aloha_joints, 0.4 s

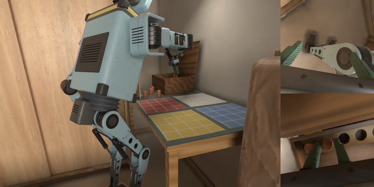R joints 112 9 -94 62 -107 85 -90, 646 -80 915, 23 -16 -96, -58 -82 0, 32. L joints -17 13 -4 83 -120 34 -28, 93 234 463, 24 -43 -87, 9 -88 46, 110. Torso joints 426. Base. Camera -558 -711 1073, 72 65 -24, 66 -75 -6
[-0.295, 0.229, -0.061, 1.441, -2.089, 0.593, -0.497, 1.00, 1.953, 0.154, -1.638, 1.082, -1.866, 1.480, -1.570, 0.29, 0.426, 0.000, 0.000, 0.000]

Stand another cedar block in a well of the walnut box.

[-0.296, 0.228, -0.061, 1.443, -2.092, 0.593, -0.495, 1.00, 2.013, 0.242, -1.612, 1.312, -1.830, 1.567, -1.478, 0.41, 0.426, 0.000, 0.000, 0.000]
